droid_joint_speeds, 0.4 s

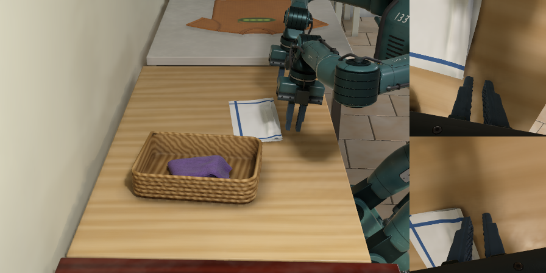R joints 96 37 -96 120 -96 84 -9, 394 -102 42, 14 1 -99, -99 -5 -14, 15. L joints 96 44 -97 125 84 -85 -6, 382 142 41, 14 1 -99, -99 -5 -14, 15. Torso joints 254. Base. Camera 507 1676 758, 6 -90 -44, -100 -6 -2

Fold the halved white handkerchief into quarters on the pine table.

[0.07, -0.06, 0.13, -0.23, 0.40, 0.17, -0.20, 0.86, 0.12, -0.03, 0.09, -0.22, 0.43, -0.12, -0.21, 0.87, 0.000, 0.000, 0.000, 0.000]
